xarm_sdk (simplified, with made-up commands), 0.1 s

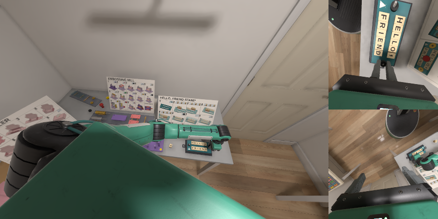R 406 -412 494, 0 0 -100, 0 100 0, 110. L 517 -116 56, 0 1 -100, 93 37 1, 16. Base. Head 29 52. Camera 121 33 824, 54 30 -78, 48 -88 0
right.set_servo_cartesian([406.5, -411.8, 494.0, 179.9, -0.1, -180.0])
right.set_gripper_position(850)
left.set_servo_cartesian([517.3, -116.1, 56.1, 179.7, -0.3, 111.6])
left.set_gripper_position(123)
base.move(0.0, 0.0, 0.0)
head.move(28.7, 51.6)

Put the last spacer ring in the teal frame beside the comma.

right.set_servo_cartesian([406.3, -411.6, 494.0, 179.9, -0.1, -180.0])
left.set_servo_cartesian([517.8, -116.0, 49.2, 179.6, -0.2, 111.6])
left.set_gripper_position(1)
